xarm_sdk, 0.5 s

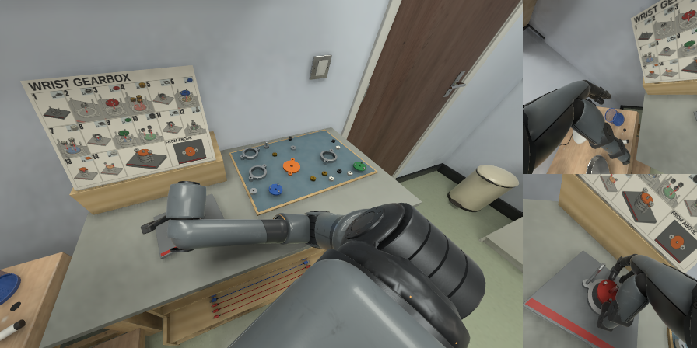R 493 -60 37, 1 4 -100, 99 -13 1, 27, tips 17 17 109, 27 76 109, 6 45 64, -14 43 56. L 479 218 362, 0 0 -100, -92 -40 0, 96, tips 17 13 122, 29 -106 123, 6 -107 125, -18 -107 121. Base. Head -38 45. Camera 114 -50 531, 55 -44 -71, -62 -78 0
right.set_servo_cartesian([493.4, -60.1, 37.4, 179.7, -2.3, 82.6])
right.set_gripper_position(241)
right.move_thumb(17.3, 16.8, 108.6)
right.move_index(26.6, 76.1, 109.4)
right.move_middle(5.6, 45.0, 63.6)
right.move_ring(-13.5, 42.6, 56.5)
left.set_servo_cartesian([479.4, 218.0, 362.2, 179.8, 0.0, -66.7])
left.set_gripper_position(850)
left.move_thumb(16.9, 12.6, 122.0)
left.move_index(29.1, -106.0, 123.5)
left.move_middle(5.6, -106.9, 124.6)
left.move_ring(-18.0, -107.0, 121.0)
base.move(0.0, 0.0, 0.0)
head.move(-38.4, 45.0)

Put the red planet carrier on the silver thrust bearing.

right.set_servo_cartesian([493.5, -60.0, 25.2, 179.6, -2.5, 82.6])
right.set_gripper_position(109)
right.move_thumb(20.2, 33.8, 103.6)
right.move_index(25.6, 59.1, 102.5)
right.move_middle(5.6, 45.0, 63.5)
left.set_servo_cartesian([479.5, 217.7, 362.2, 179.8, 0.1, -66.8])
